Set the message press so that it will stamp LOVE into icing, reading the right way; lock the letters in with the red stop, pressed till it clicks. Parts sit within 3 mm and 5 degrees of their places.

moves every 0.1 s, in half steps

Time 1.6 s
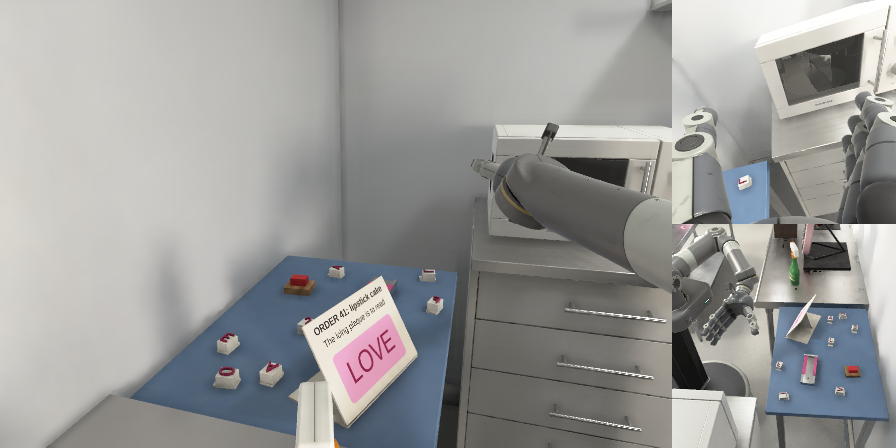C517 R590547461534516593588531463152t500408676i530590678m500590678r470590678e592536301

hold
Ri500503499r500503499
Ri500513494r500513494
Ri500520490r500520490
Ri500527483r500527483
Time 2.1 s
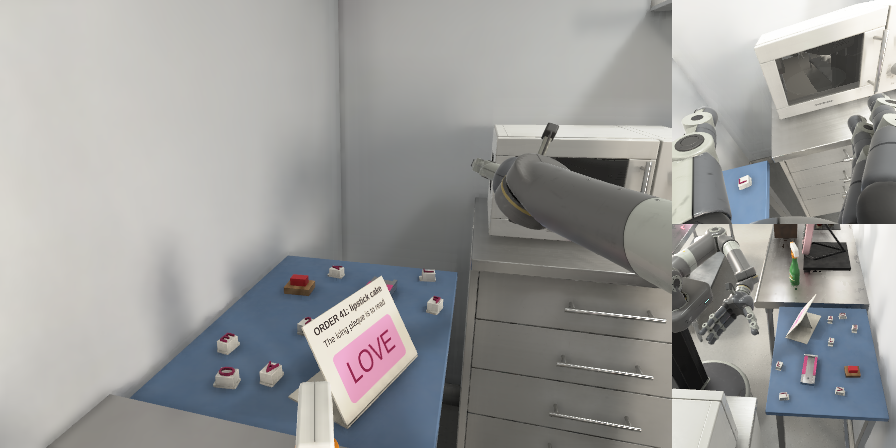C517 R590547461534516593588531463152t500408676i530606671m500590678r470606671e592536301

Ri500521485r500521485
Ri500513490r500513490
Ri500507494r500507494
hold
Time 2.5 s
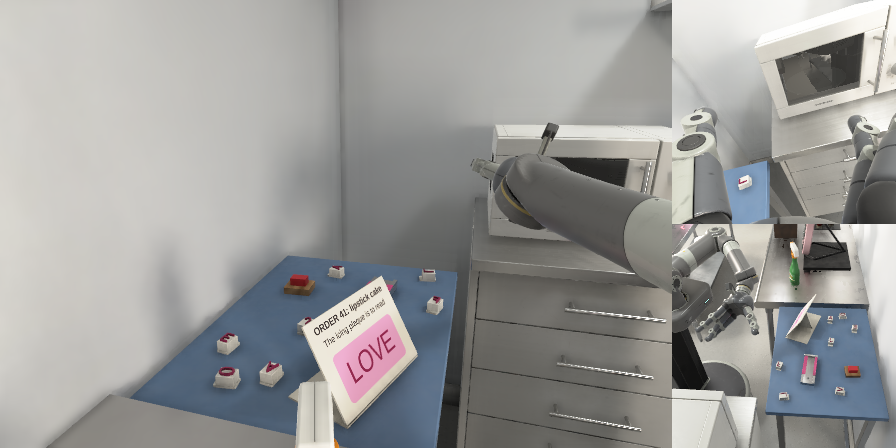C517 R590547461534516593588531463152t500407676i530624658m500590678r470624658e592536301

hold
Ri500502498r500502498 B504500506
B514500520
B526501538
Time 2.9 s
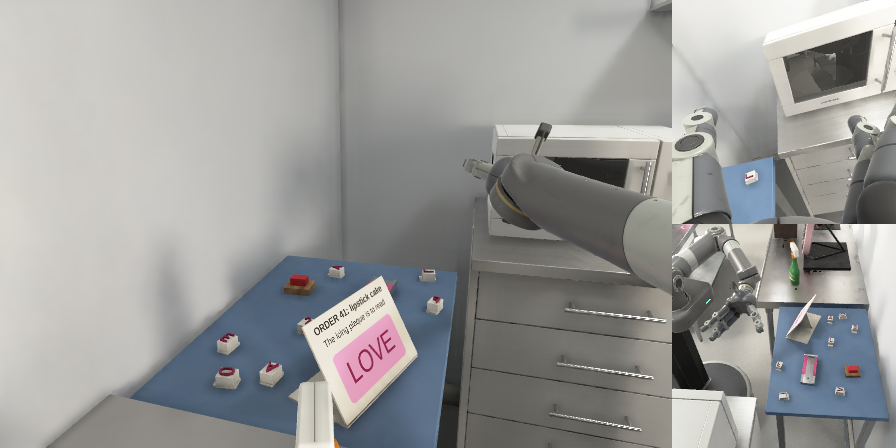C517 R583546460530516594589531467152t500407676i530623659m500590678r470623659e592536301

B535502552
R496500498 B540502557
B539502554
B532501546
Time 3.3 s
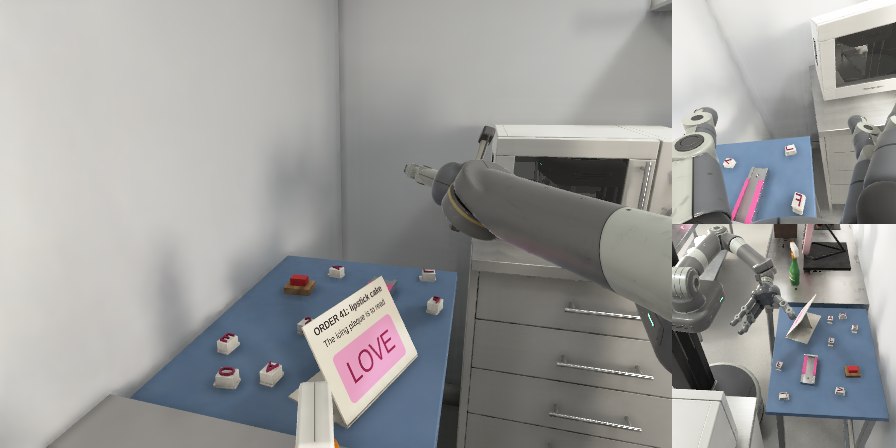C517 R554547454513516598594531482152t500407676i530623659m500590678r470623659e590536298

B522501532
B510500514
R505500502
hold
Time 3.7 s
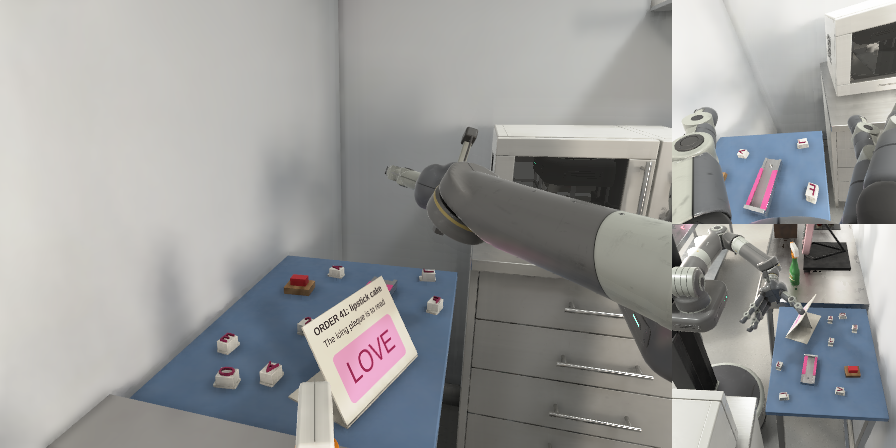C517 R548547452510516598594531486152t500407676i530623659m500590678r470623659e589536297

R501500502
hold
hold
hold
R487506495496492500500t500508500i500502498m500492500r500502498
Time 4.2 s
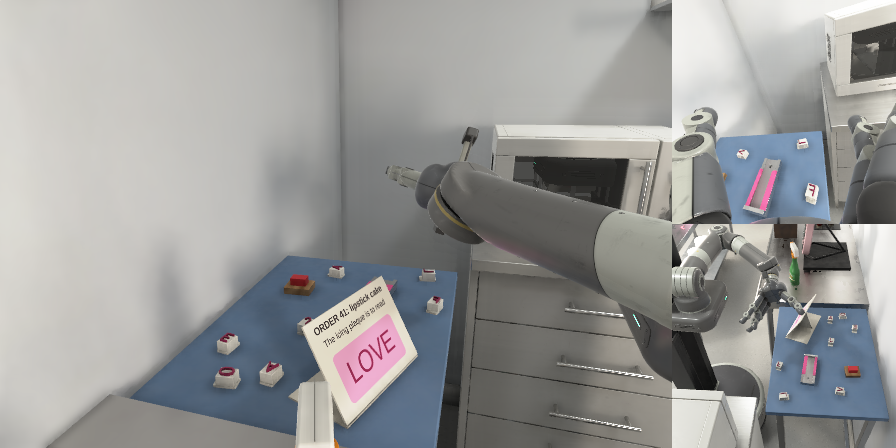C517 R548547452510516598594531486152t500407676i530623659m500590678r470623659e589536297

R469514491490484498500t500512500m500488500e510478497
R452522484483476497500t500511499m500489499e513470496
R435528481478468495500t500509499m500490499e511440499
R429530479478462491500t500507500m500489500e508412507
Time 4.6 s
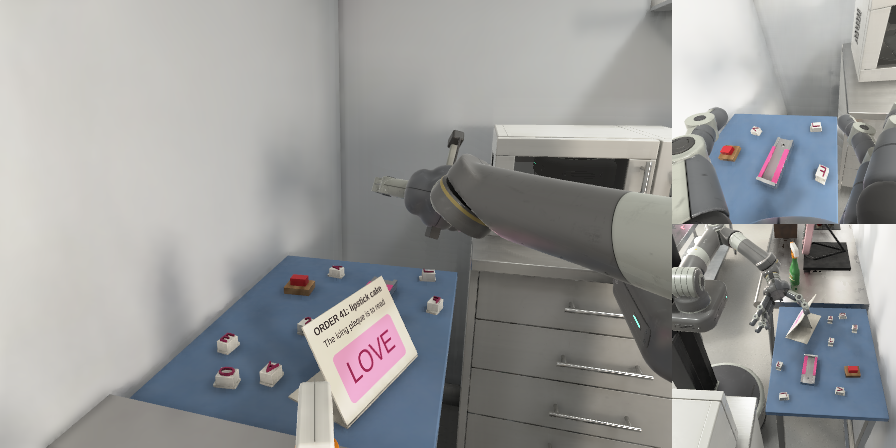C517 R537552449493527596596528499131t500421676i530622660m500575678r470622660e591528297

R425532479477462489500t500507500m500488500e502386517
R426532476477464489500t500507500m500488500e495374531
R429530479481466489500t500507500m500488500e489372546
R433530482483468488500t500508499m500488500e484370562
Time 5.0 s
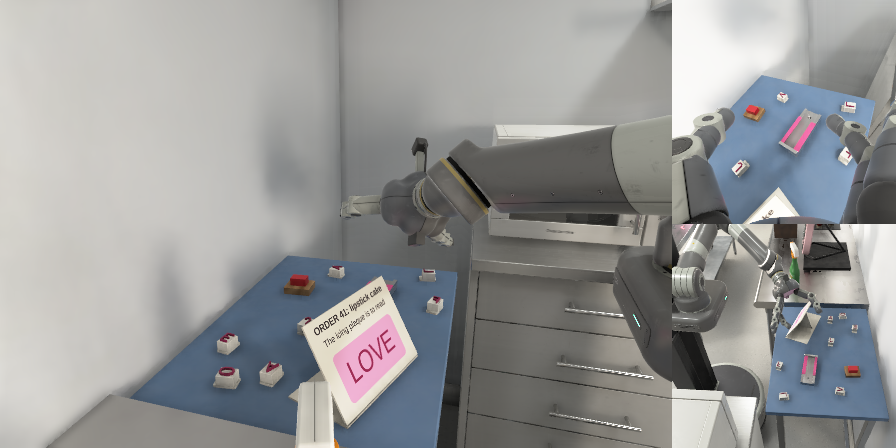C517 R520559444472543586596521521108t500429676i530622660m500560678r470622660e590505303

R429532482481466485500t500508499m500488500e479366580
R424534482483466484500t500509500m500488500
R421534481484466481500t500509500m500488500
R414538475483464479500t500510500m500488500
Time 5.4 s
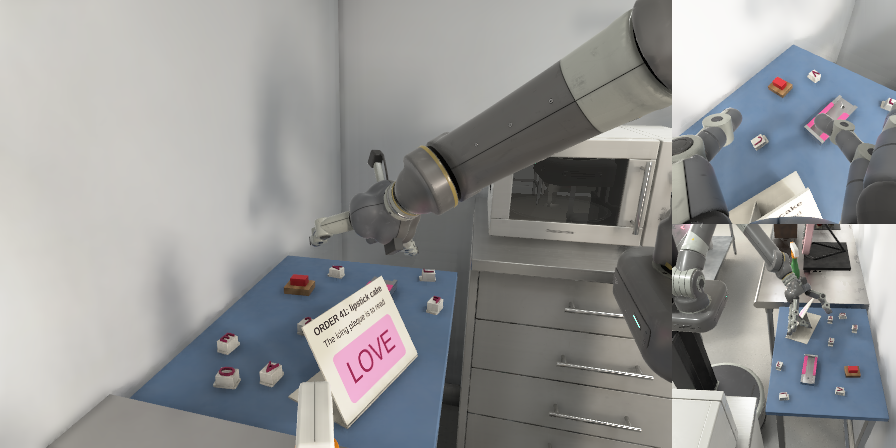C517 R503567439459557571590512542084t500438676i530622660m500546678r470622660e584479321

R407540475483460479500t500510500m500489500
R403540474485460478500t500510500m500495500
R403538474485462478500t500511500m500496500e448464608
R401542471486460476500t500512500e442488595
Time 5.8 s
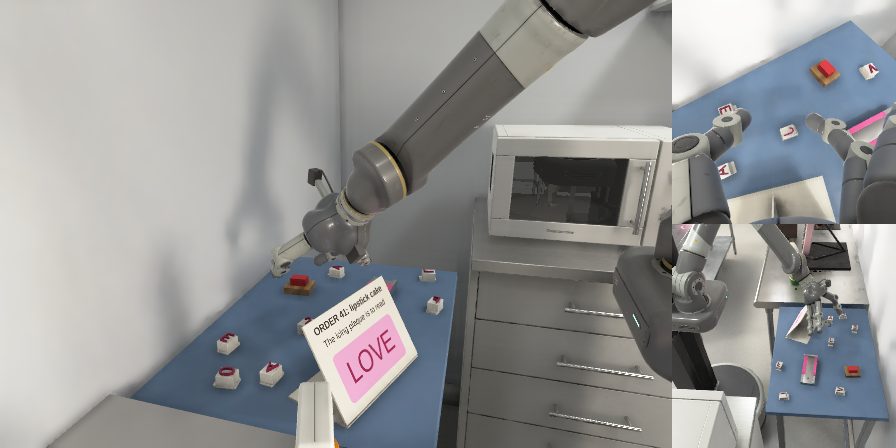C517 R483576434453571552577504564063t500450676i530622660m500537678r470622660e573467345

R395548469486458476500t500512500e435504595
R398552474487462478500t500501500m500496500e433520585
R404554476487464478500t500506499i500501499m500488498r500501499
R420552477490468480500t500501500i500503497m500499500r500503497
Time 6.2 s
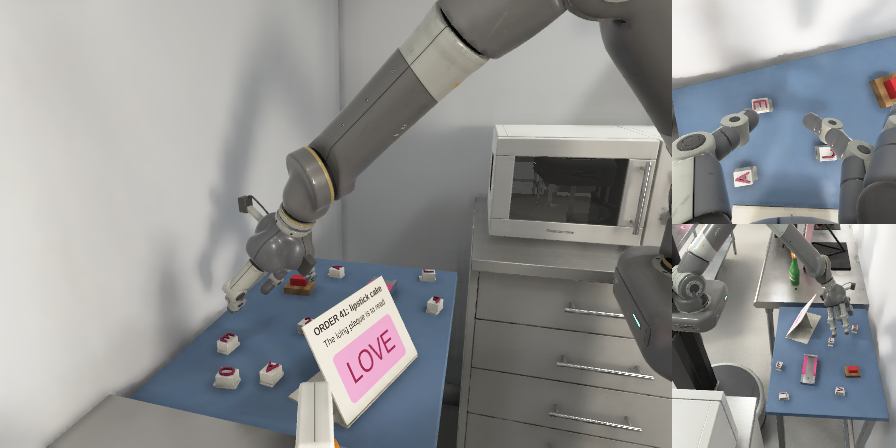C517 R460588428455584532555498583049t500458676i530621660m500531678r470621660e558473361

R438550484493476486500t500508499i500502498m500495499r500502498
R463540489494484492500t500504500i500505496m500506501r500505496
R484530495496492496500
R496518500r500504497
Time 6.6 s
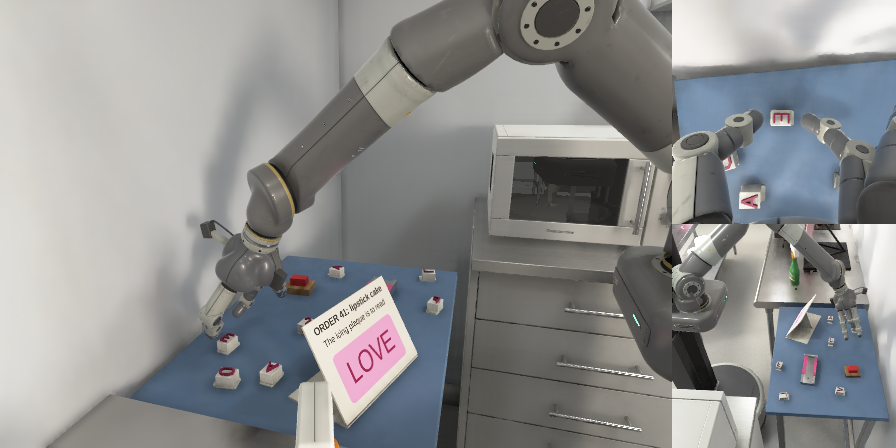C517 R451597425459588524544496590045t500463676i530624658m500532678r470624658e550481367

Ri500501499
hold
R502500499m500501500
R502502499t500502500m500499500
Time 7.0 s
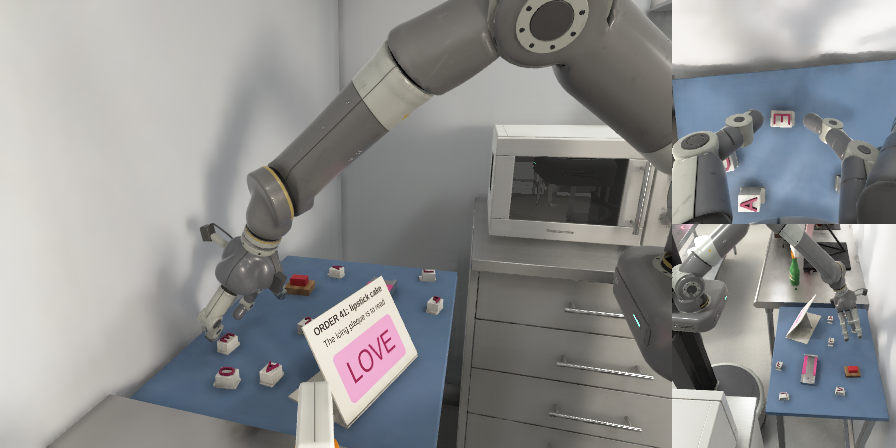C517 R451598425459588523544497590047t500464676i530625657m500534678r470624658e549481368

R500514500i500498501m500495499r500499500
R498528501500498500500i500500499m500497500r500501499
R498534501t500502500i500501500m500496499
R501532502t500507499i500497503m500491498r500501499
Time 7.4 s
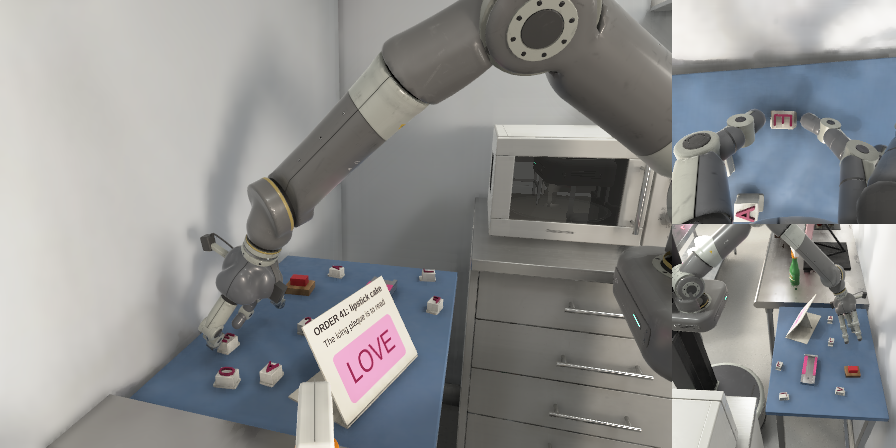C517 R450603425459588523543497590042t500465676i530624657m500530678r470622660e548483369

R502520499t500504500i500501500m500496500r500503497
R500508500t500504500m500497501
R500502500t500503501m500498502
Rt500504501m500496501
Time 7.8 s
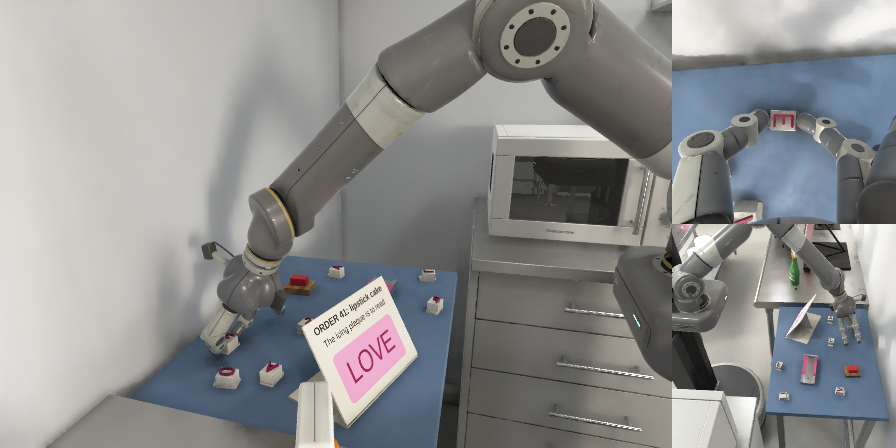C517 R450606425459588523543497590031t500470676i530625657m500525678r470621660e547485370

Rt500504500m500495500
Rt500505500m500494500
Rt500505498i500499501m500492497r500503497
Rt500512496i500496504m500481492r500500499
Rt500519492i500492507m500471486r500496503
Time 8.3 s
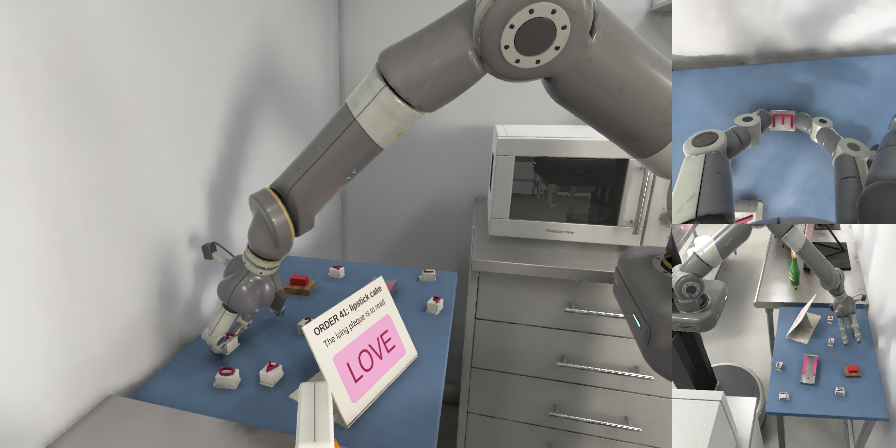C517 R450606425459588523543497590025t500473676i530624658m500522678r470619662e547485370

R500496500t500520492i500491507m500470486r500494505
R500490500i500492507r500495504
R500482500i500492506r500496503
R503474501i500492505
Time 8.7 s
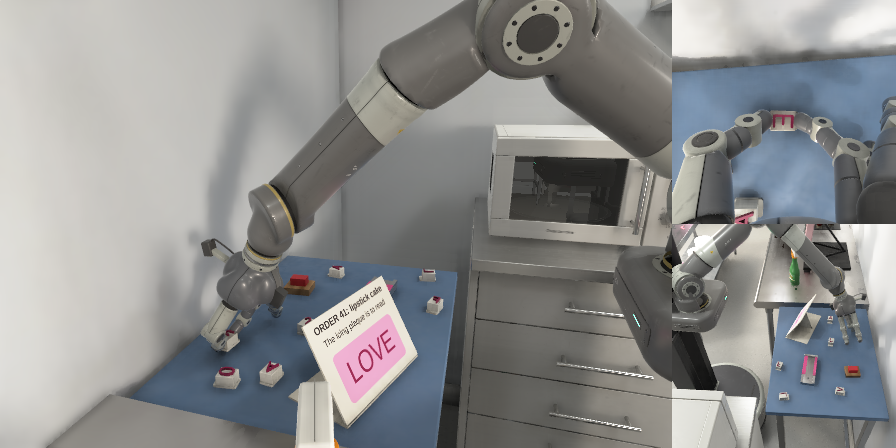C517 R450604425459588523543497590023t500474675i530613667m500521678r470611668e547484369

R512468510500506500500i500492505r500497502
R526464521500514500500
R547468537501526502500i500493504
R567474554502540504500
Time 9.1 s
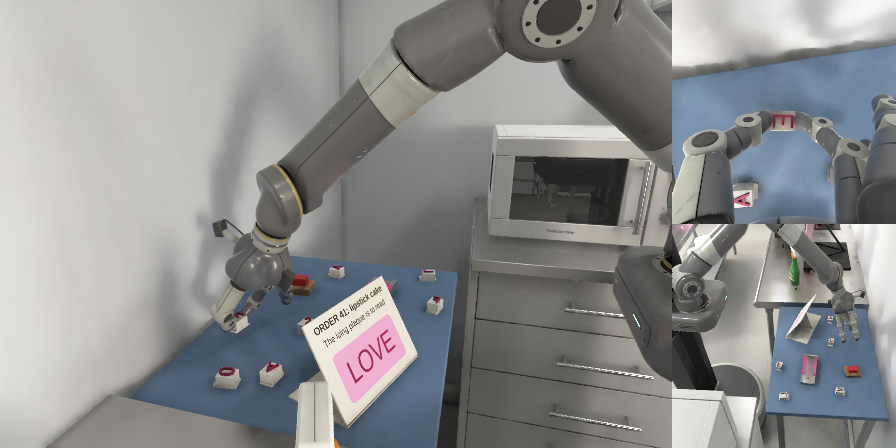C517 R457597430461588527553497585023t500474675i530604672m500521678r470608670e551480366

R579482566504546503500i500495503r500499501
R584488570503548501500
R583494573502550499500
R584496575502552499500
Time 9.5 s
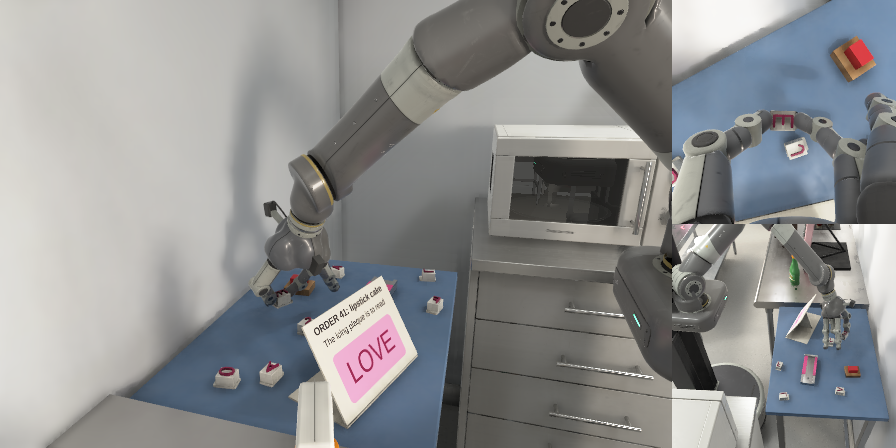C517 R475594445472587541580498560023t500474675i530600675m500521678r470607671e553481357

R586496574504552498500
R586498574502552499500
R584500575502552499500
R585500578501550497500
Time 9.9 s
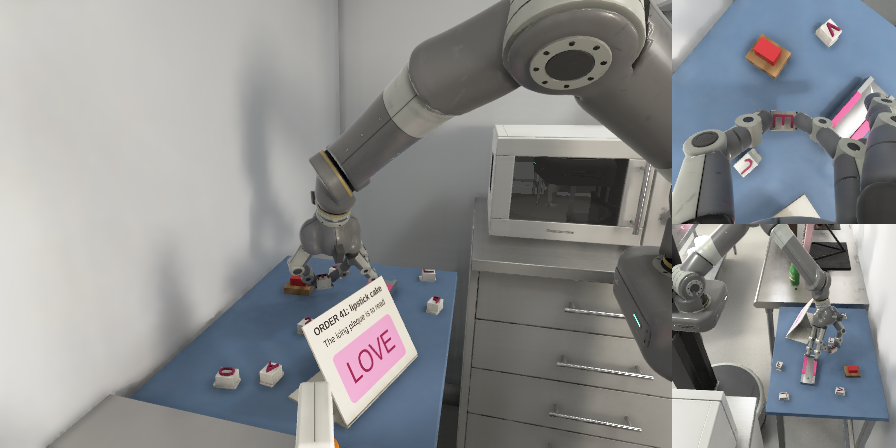C517 R495593462490587549597498524023t500474675i530599675m500521678r470606672e549489353

R584500575499550498500
R584504575499552498500
R585508576498550496500
R584510575497548499500
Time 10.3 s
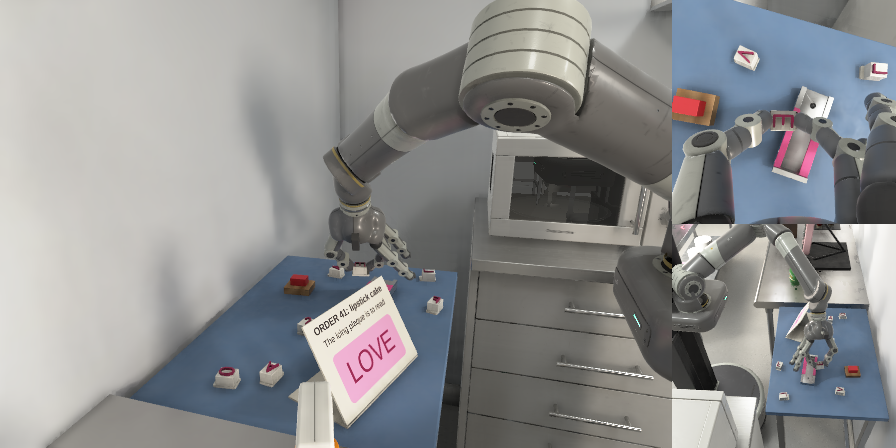C517 R514594478510587548599497485023t500474675i530599675m500521678r470606672e542498360

R572516565496542500500
R557520552497532499500
R536524531499520498500
R517522516500510500500
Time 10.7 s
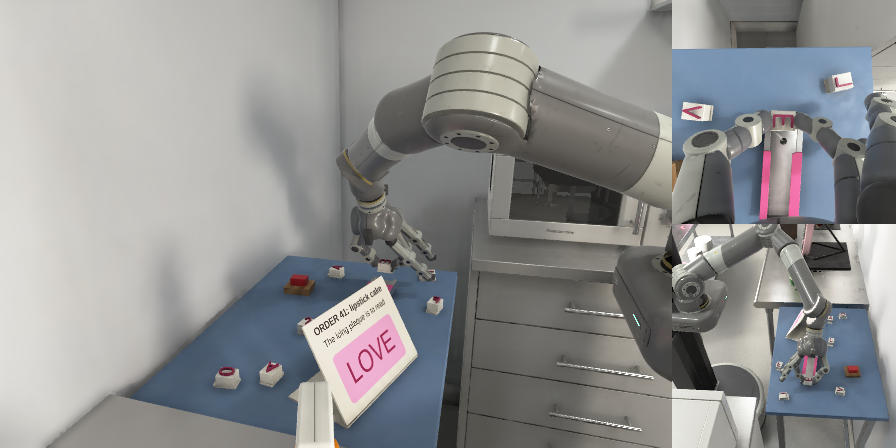C517 R527598489522588542592496461023t500474675i530599675m500521678r470606672e537504371

R505514506500504500500
hold
hold
hold
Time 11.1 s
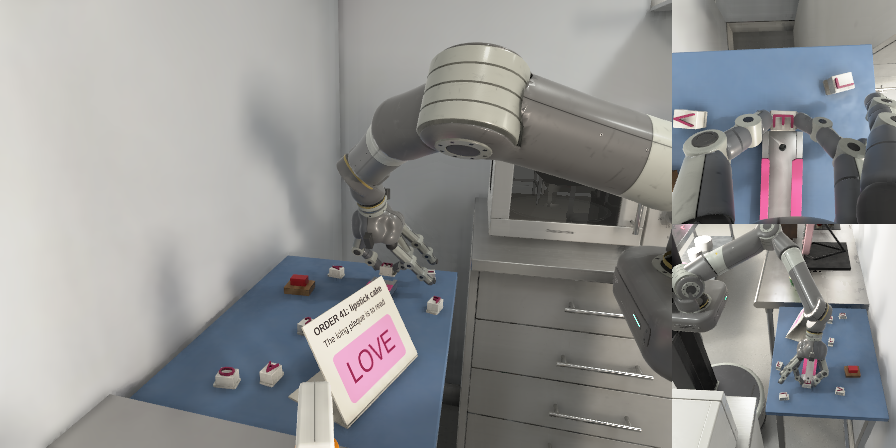C517 R528600490522588541591496459023t500474675i530599675m500521678r470606672e536505372

R501502497
R498506496
R498506496498500501500
R497504495
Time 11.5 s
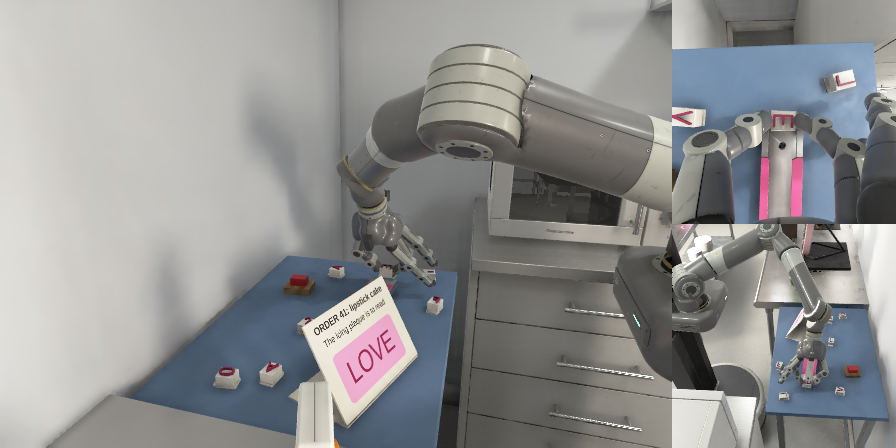C517 R528601490522589541591496459023t500474675i530599675m500521678r470606672e536506372

R496502488
R493502481
R489502474
R488502470
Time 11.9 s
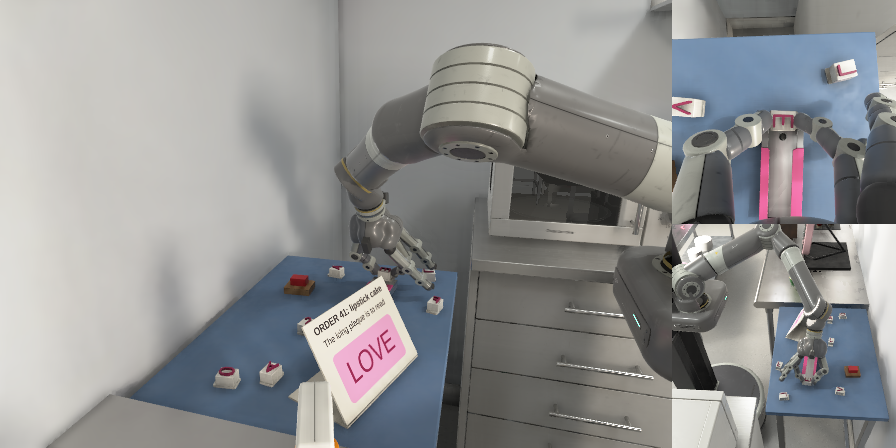C517 R526602486522589541591496459023t500474675i530599675m500521678r470606672e537506368

R489500474
R492500479
R495502489
R498504496
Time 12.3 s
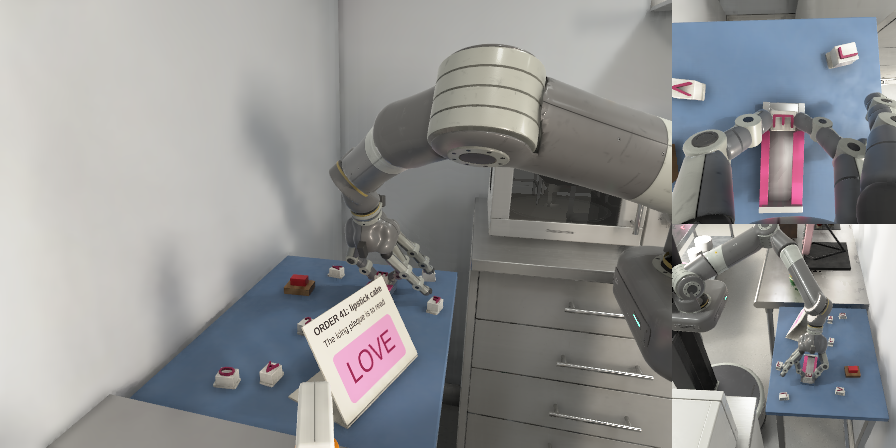C517 R524602481522589541591496459023t500474675i530599675m500521678r470606672e537507365

R499502498
hold
hold
hold
Rt500510497m500484495
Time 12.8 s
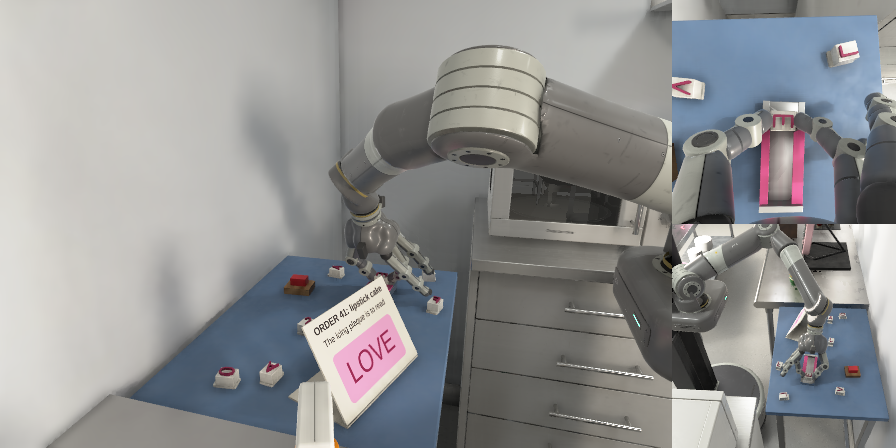C517 R524602481522589541591496459023t500474675i530599675m500521678r470606672e537507365

R500502500t500499500m500499500r500501500
Rt500498500m500501500
R500500500t500497500m500502500
Rt500497500m500503500r500500501
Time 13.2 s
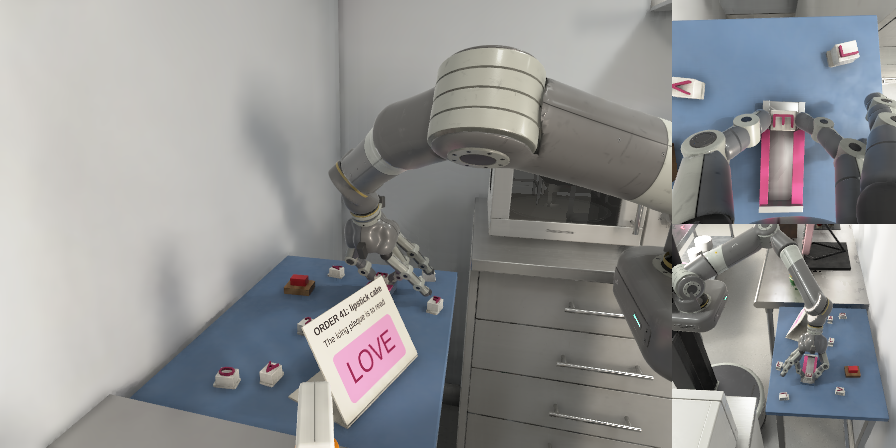C517 R524602481522589541591496459028t500472675i530599675m500523678r470606671e537507365

R500496500t500495500i500507496m500507500r500505497
R500490500i500514491m500507499r500510493
R501484502t500498500i500514491m500504500r500508494
R503474501i500514490r500512491
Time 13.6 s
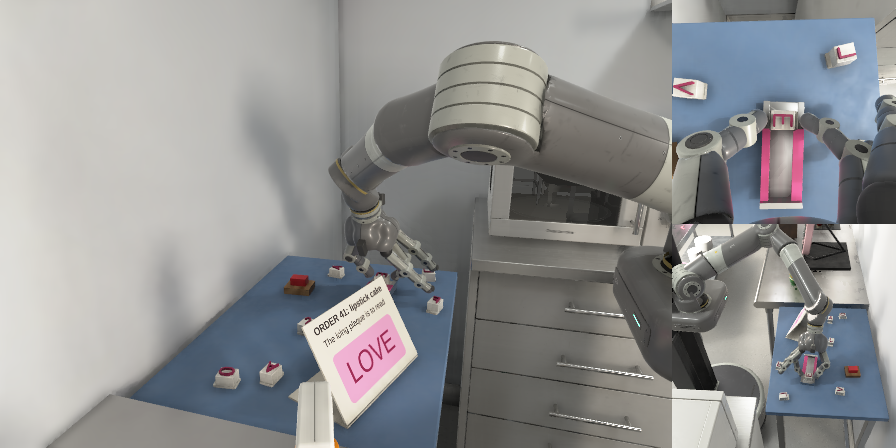C517 R524600481522589541591496459039t500468676i530611668m500530678r470613667e538506364

R500464500500498500500i500512490r500509492
R496462502498488501500i500509492r500510492
R494466505496476502500t500496500i500506495m500504500r500505496
R492474511494460501500r500505496
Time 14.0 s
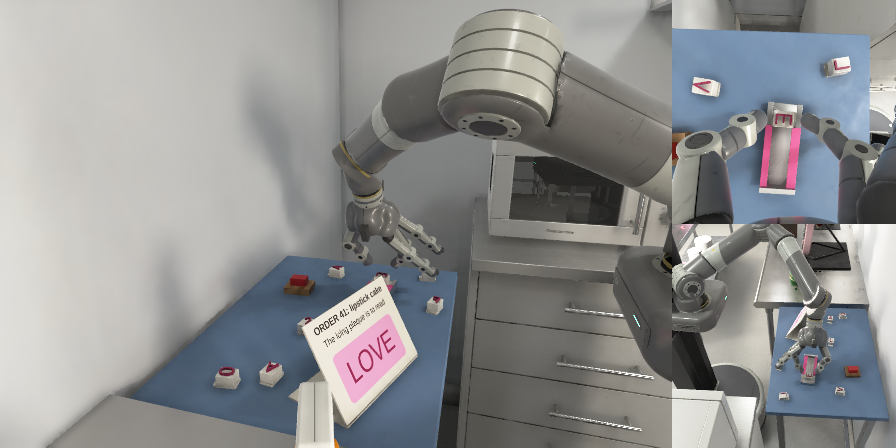C517 R523592482517589541595496468041t500467676i530623658m500531678r470620661e541498365

R489480514492448502500r500505496
R488486517489440501500
R486490518489436501500
R486494518489436501500
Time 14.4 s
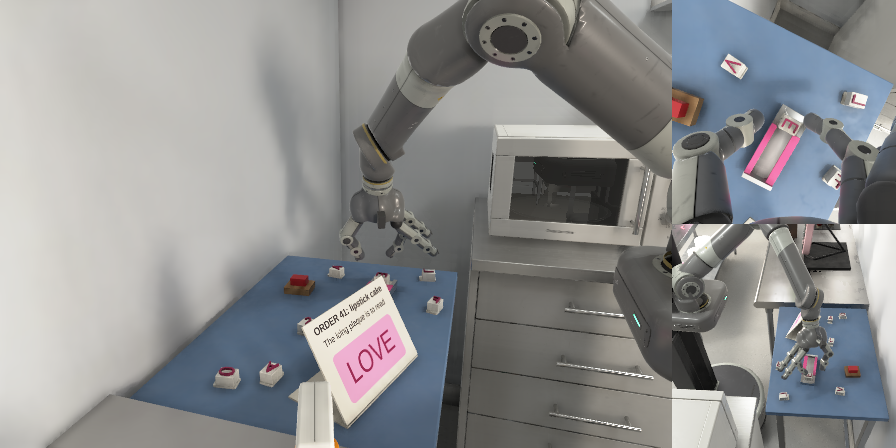C517 R520589485499592538599496513047t500464676i530625657m500534678r470624658e550478377

R486494516490436498500
R484494517491436495500
R483496520491436495500
R483498520491436495500
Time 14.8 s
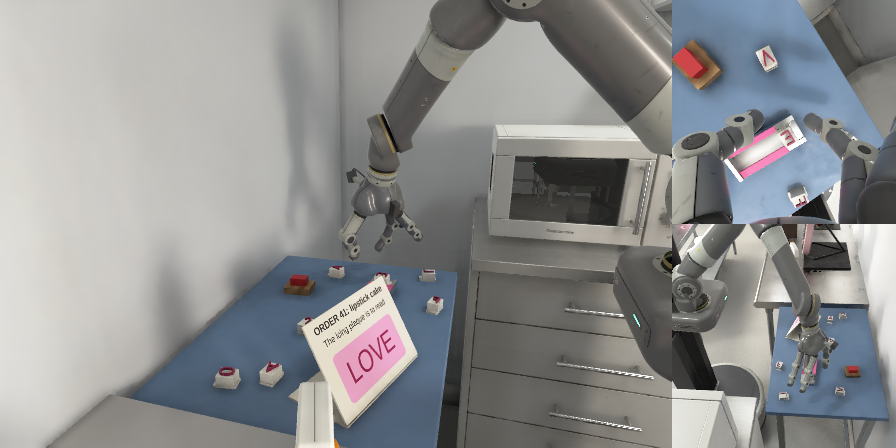C517 R516589489486595527580495560047t500464676i530625657m500534678r470624657e560467395

R483498520491436495500
R482500518492436493500
R482502518494436492500
R480502519494434492500
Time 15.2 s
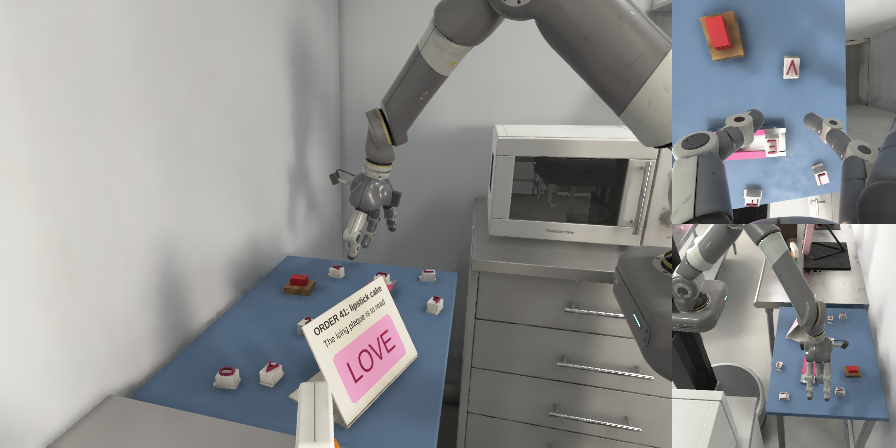C517 R512589493481597513541495591047t500464676i530625657m500534678r470625657e564466411

R480502519496434491500
R480502519498436492500
R479504517498436492500
R479504517500436491500
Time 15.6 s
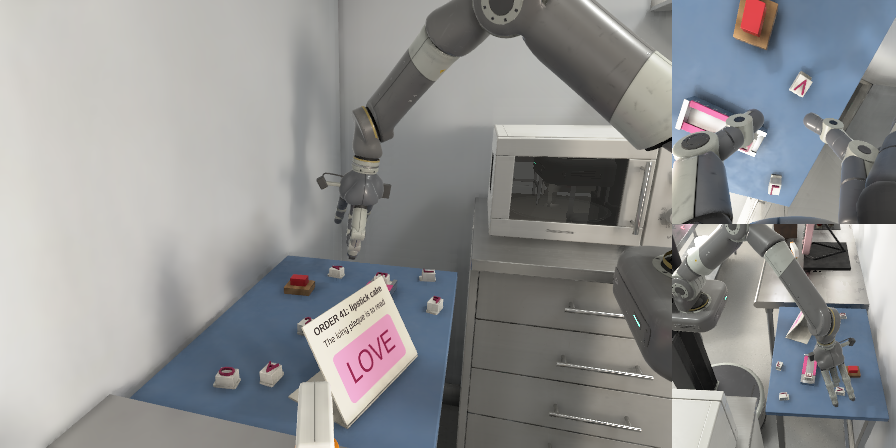C517 R507589496484599502491496599047t500464676i530625657m500534678r470625657e564471423

R482506518502436490500
R479508517503436492500
R478510515505436493500
R480512514507436492500
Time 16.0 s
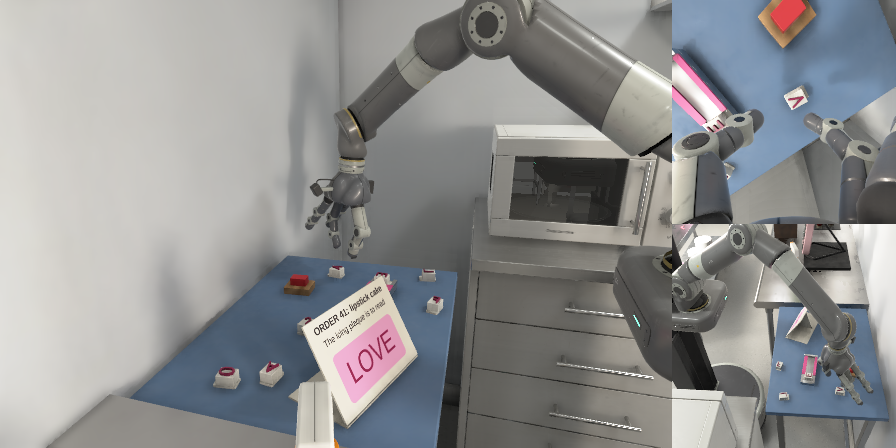C517 R503591500491600498443496582047t500464676i530625657m500534678r470625657e562478430

R480512514507438492500
R482516513506446495500
R487522511505458497500
R492524506504472498500
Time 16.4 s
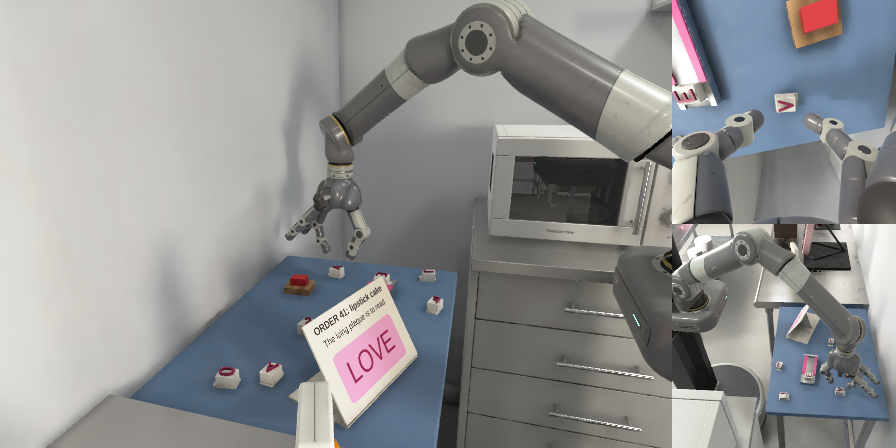C517 R499595503496600500414496552047t500464676i530625657m500534678r470625657e561484435

R495522503504484498500
R496512502
R500504500
hold
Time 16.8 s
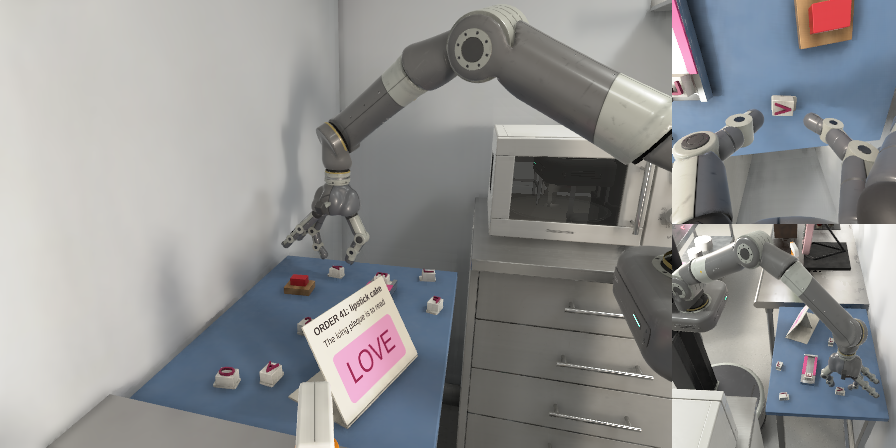C517 R499598504497600502411497545047t500464676i530625657m500534678r470625657e560486435

hold
R499516498m500499500
R499530498t500503500i500499501m500494499r500499501
R499536498i500500499m500496500r500500499
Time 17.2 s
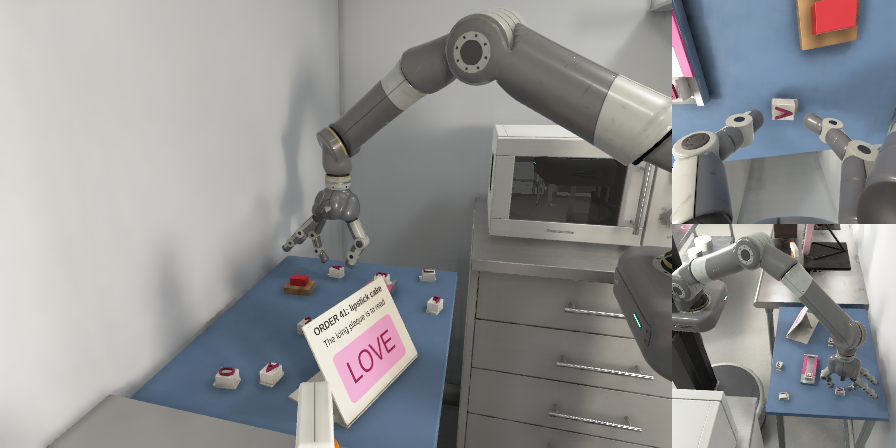C517 R499601503497600502411497545045t500464676i530625657m500533678r470624657e559487436

R498530501t500504500i500499500m500494499r500499501
R500518500t500510498i500496504m500486496r500495504
R500506500t500504500i500501499m500496500r500501499
R500500500t500504501m500498502
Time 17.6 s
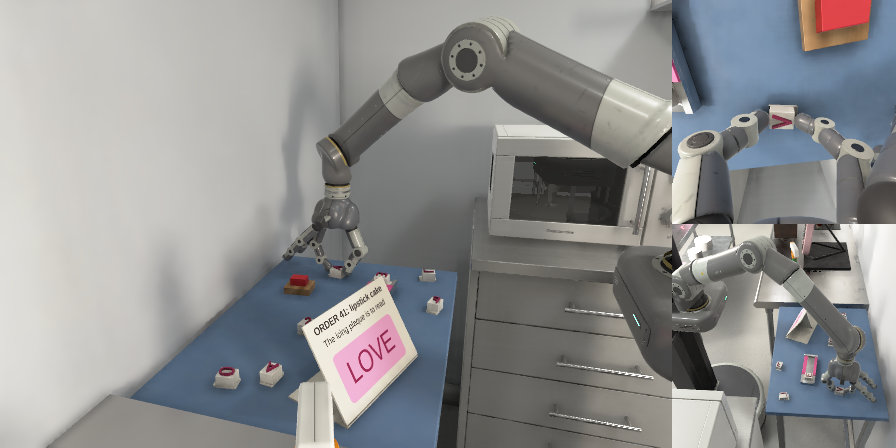C517 R499606503497600502411497546028t500471675i530622659m500522676r470621660e558490437

Rt500501500i500502499m500499500r500503498
R500500500t500511497i500496504m500484495r500495504
Rt500518494i500493506m500473489r500493506
Rt500520493i500493506m500473489r500492506
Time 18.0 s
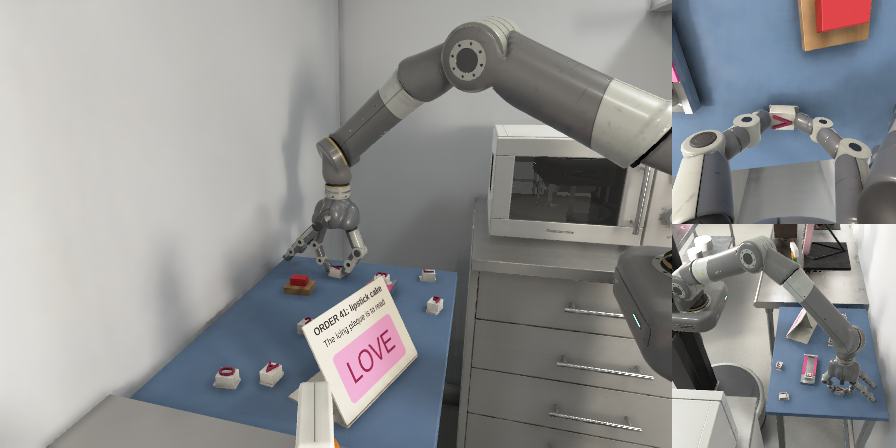C517 R499606503497600502411496545024t500473675i530620661m500521677r470620661e558490437

Ri500492506r500492506
Ri500492506m500473489r500492506
R500494500i500492506r500492505
R500488500i500492505r500492505
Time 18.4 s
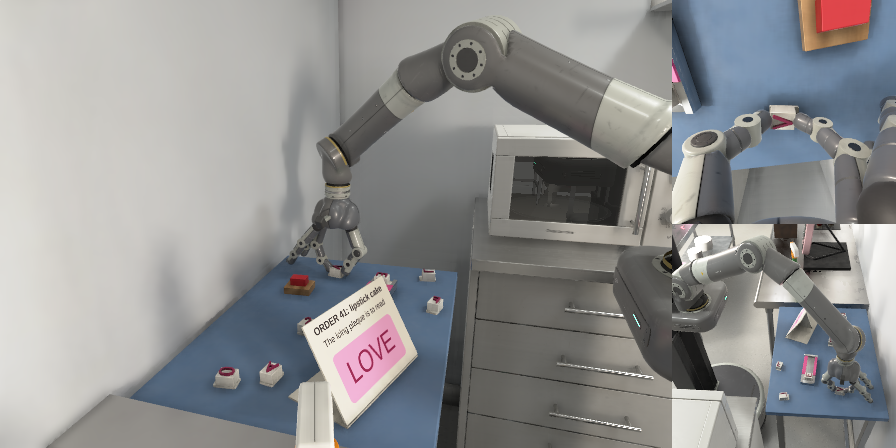C517 R499605503497600502411496545024t500474675i530611668m500521677r470610668e558489437

R500482500i500493504r500492505
R502476499i500495503r500492505
R505468497500510500500i500494503r500492504
R509466496500524500500
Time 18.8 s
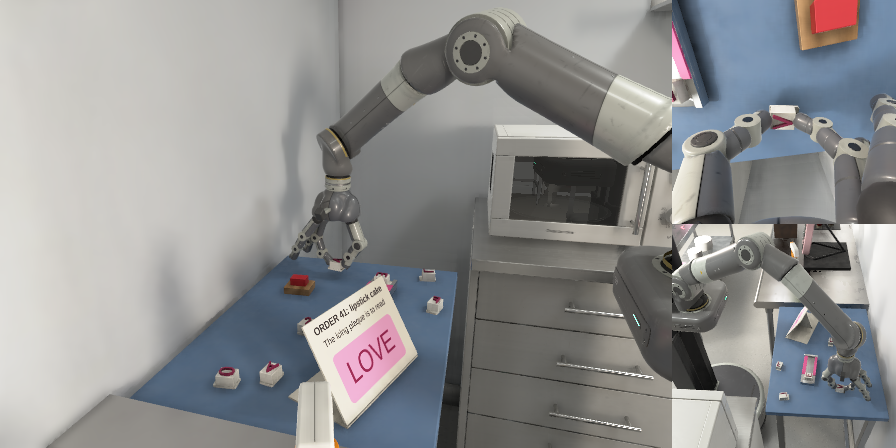C517 R499600503497600502412496548024t500474675i530603673m500521677r470600674e559486435

R513470494500540500500i500496502r500495502
R517478494498554501500i500496502r500496502
R521484494498562501500e492486470
R522490491499564498500e489490468
